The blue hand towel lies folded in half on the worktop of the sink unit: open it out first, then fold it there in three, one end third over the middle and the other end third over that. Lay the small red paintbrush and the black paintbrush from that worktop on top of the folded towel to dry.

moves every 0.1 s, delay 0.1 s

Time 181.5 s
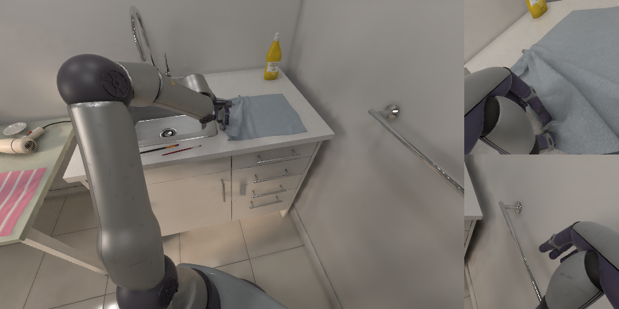C549 R604557297500600501563499578106t516488636i528615637m506616638r482616634 L492631404513599495477498403000t517465636i524435637m505465595r489470584 E527549

Lm500499501
hold
L499504499501500500500r500500501
L499504499502500499500m500500501
L499505499
hold
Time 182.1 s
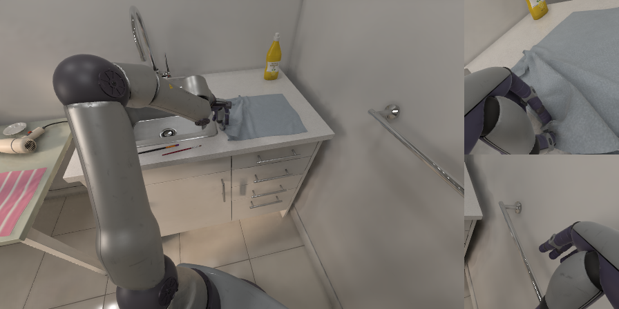C548 R604557297500600501563499578106t516488636i528615637m505616638r482616634 L492631404514599497477501403000t517464636i524434637m505464596r489470586 E527549

L500505500500500500500
hold
hold
hold
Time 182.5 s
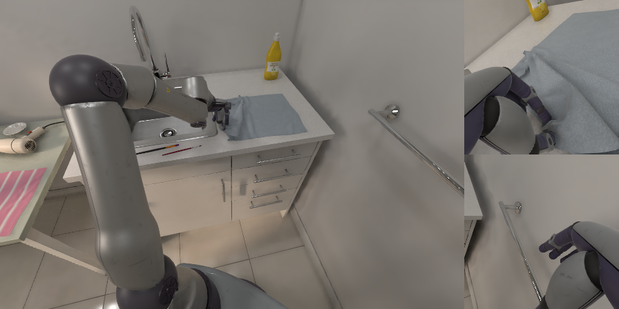C548 R604557297500600501563499578106t516488636i528615637m506616638r482616634 L492631404514599498477501403000t517464636i524434637m506464596r489470586 E527549

L500504501t500494499i499507498m500500499r500500499
L500503501t502481494i499519492m500501495r500501496
Lt503470488i497530485m500502495r500501495
Lt503472487i498526485m500502495r500501495
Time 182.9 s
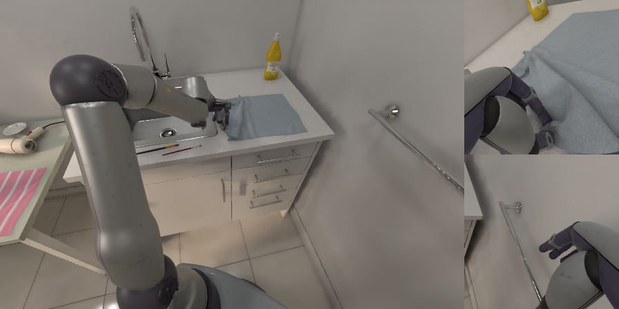C548 R604557297500600501563499578106t516488636i528615637m506616638r482616634 L492632404514599498477501403000t518459635i523441635m505464595r489471585 E527549

Lm500502495r500501495
Lt503472487m500502495r500501495
L499502500i498525486m500502495r500501495
Lt503472487i498526485m500502495r500501495
